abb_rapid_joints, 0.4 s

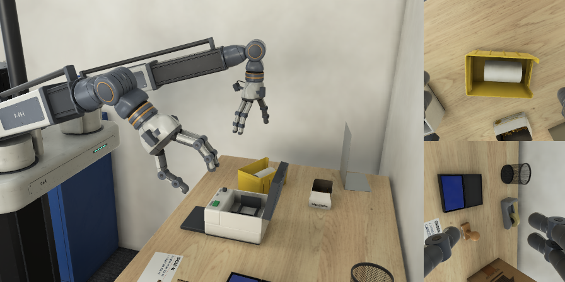R joints 15 109 65 12 -65 -16, 667 -290 283, 71 0 -71, 71 0 71, 70, tips 0 -44 145, 12 43 147, -12 43 147. L joints 9 105 214 0 -105 -125, 655 264 222, -1 0 -100, 44 90 0, 126, tips 0 75 145, 12 -73 147, -12 -73 146. Torso joints 691. Camera 937 -991 632, -30 89 -34, 95 32 0
T_ROB_R: MoveAbsJ [15.2,108.6,64.8,12.0,-65.1,-16.0], vmax, fine, tool0;
T_ROB_R: g_MoveTo 69.5;
T_ROB_R: Set_thumb [0.0,-44.1,145.3];
T_ROB_R: Set_index [11.5,42.5,146.6];
T_ROB_R: Set_middle [-11.5,42.5,146.6];
T_ROB_L: MoveAbsJ [8.8,105.2,214.5,-0.1,-105.5,-124.7], vmax, fine, tool0;
T_ROB_L: g_MoveTo 126.1;
T_ROB_L: Set_thumb [0.0,74.9,145.3];
T_ROB_L: Set_index [11.5,-73.3,146.5];
T_ROB_L: Set_middle [-11.5,-73.4,146.5];
Set_torso [691.3];

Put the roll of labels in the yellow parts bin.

T_ROB_R: g_MoveTo 70.1;
T_ROB_R: Set_thumb [0.0,-44.1,145.5];
T_ROB_R: Set_index [11.5,42.9,146.6];
T_ROB_R: Set_middle [-11.5,42.9,146.6];
T_ROB_L: MoveAbsJ [9.1,107.5,205.7,-0.1,-108.0,-125.0], vmax, fine, tool0;
T_ROB_L: Set_thumb [0.0,75.4,145.0];
T_ROB_L: Set_index [11.5,-73.7,146.4];
T_ROB_L: Set_middle [-11.5,-73.8,146.3];
